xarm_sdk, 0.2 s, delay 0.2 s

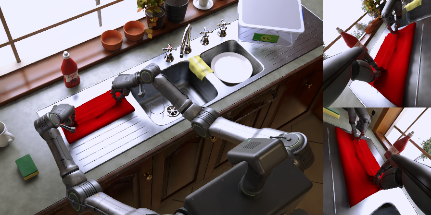R 850 9 187, 10 11 -99, 70 69 15, 0, tips 17 56 146, 19 73 149, 8 54 75, -12 51 66, -26 50 60. L 844 265 187, 10 -11 -99, -70 70 -15, 0, tips 18 -55 146, 19 -73 149, 8 -54 74, -12 -51 67, -26 -50 61. Camera -178 517 1675, 47 -35 -81, -56 -83 4
right.set_servo_cartesian([850.3, 9.3, 186.8, 171.4, -0.4, 134.7])
right.set_gripper_position(0)
right.move_thumb(17.0, 55.7, 146.3)
right.move_index(18.8, 72.9, 149.1)
right.move_middle(8.1, 53.7, 75.1)
right.move_ring(-12.0, 51.3, 66.3)
right.move_little(-26.1, 49.7, 60.1)
left.set_servo_cartesian([844.4, 265.2, 187.2, -171.2, -0.3, -135.3])
left.set_gripper_position(0)
left.move_thumb(17.8, -55.3, 146.3)
left.move_index(18.8, -72.6, 148.8)
left.move_middle(7.7, -53.8, 74.4)
left.move_ring(-12.0, -51.1, 66.8)
left.move_little(-26.1, -49.6, 60.6)

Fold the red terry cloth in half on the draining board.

right.set_servo_cartesian([851.5, 9.6, 184.6, 171.1, -0.2, 134.5])
right.move_thumb(22.8, 87.9, 128.7)
right.move_index(25.3, 36.5, 131.2)
right.move_middle(8.0, 53.8, 75.0)
right.move_ring(-12.1, 51.6, 65.9)
right.move_little(-25.7, 49.7, 60.1)
left.set_servo_cartesian([845.6, 265.0, 186.1, -171.1, 0.1, -135.2])
left.set_gripper_position(1)
left.move_thumb(22.3, -87.2, 128.1)
left.move_index(25.4, -37.0, 131.4)
left.move_middle(7.6, -53.5, 75.1)
left.move_ring(-12.0, -51.2, 66.9)
left.move_little(-25.6, -49.6, 60.6)
